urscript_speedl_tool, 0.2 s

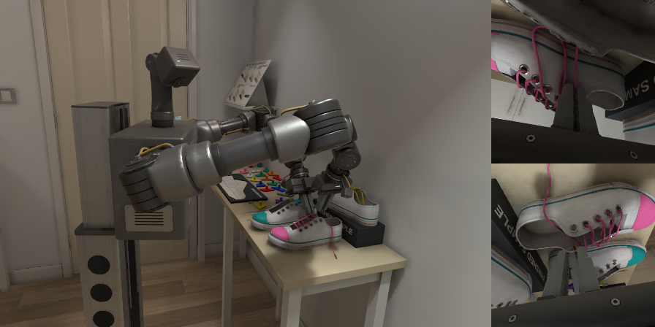R 261 374 943, -16 92 36, -92 0 -39, 12. L 238 419 994, 24 80 -55, 91 0 40, 3. Base. Camera 507, 1 25 97, 100 -4 0

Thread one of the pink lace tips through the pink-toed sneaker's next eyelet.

speedl(in_tool([0.002, -0.003, 0.104, 0.02, 0.00, 0.04]), a=5) # right
rq_move(226) # right
speedl(in_tool([0.001, 0.002, 0.001, 0.00, 0.00, 0.00]), a=5) # left
rq_move(242) # left
set_base([0.000, 0.000, 0.00])
